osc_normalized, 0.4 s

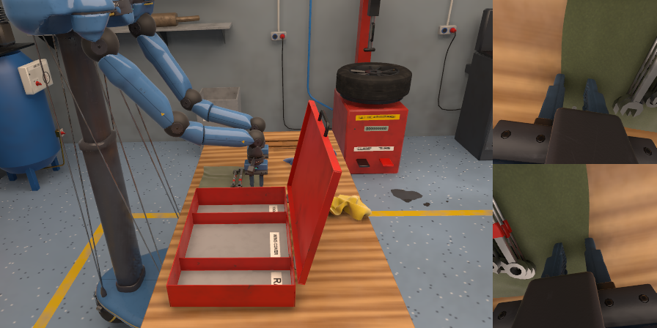R 556 -52 14, 0 0 -100, 100 1 0, 28. L 557 97 14, 0 0 -100, -100 -1 0, 28. Base. Camera 638 -1436 834, -8 89 -45, 100 7 -4

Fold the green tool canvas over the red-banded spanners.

[-0.005, 0.005, -0.002, 0.001, -0.007, 0.000, 0.52, -0.005, 0.004, -0.002, -0.002, -0.012, -0.007, 0.51, 0.000, 0.000, 0.000]
